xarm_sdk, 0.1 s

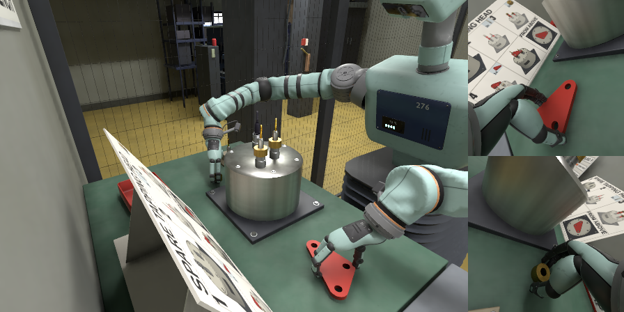R 591 -265 16, 0 0 -100, 50 87 0, 40, tips 12 13 104, 18 66 106, 3 66 105. L 527 160 16, -1 -3 -100, -94 34 0, 64, tips 13 -3 105, 18 -79 105, 4 -79 106. Base. Camera 848 386 429, -39 -81 -44, -89 45 -3
right.set_servo_cartesian([591.3, -265.4, 15.8, 180.0, -0.2, 150.2])
right.set_gripper_position(422)
right.move_thumb(12.2, 13.2, 104.3)
right.move_index(18.2, 65.9, 105.7)
right.move_middle(3.2, 65.6, 104.9)
left.set_servo_cartesian([526.7, 159.8, 16.5, -179.9, -1.7, -110.1])
left.set_gripper_position(670)
left.move_thumb(12.8, -3.0, 104.9)
left.move_index(17.8, -78.9, 105.4)
left.move_middle(3.5, -79.3, 105.7)
base.move(0.0, 0.0, 0.0)

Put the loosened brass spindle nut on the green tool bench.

right.set_servo_cartesian([591.2, -265.4, 15.8, 180.0, -0.2, 150.2])
right.set_gripper_position(468)
right.move_thumb(12.2, 10.6, 104.3)
right.move_index(18.2, 68.6, 105.7)
right.move_middle(3.3, 67.5, 104.9)
left.set_servo_cartesian([526.7, 160.0, 16.9, -179.8, -1.8, -110.1])
left.set_gripper_position(511)
left.move_thumb(14.4, -36.1, 100.0)
left.move_index(17.1, -57.2, 104.5)
left.move_middle(3.7, -67.5, 104.8)
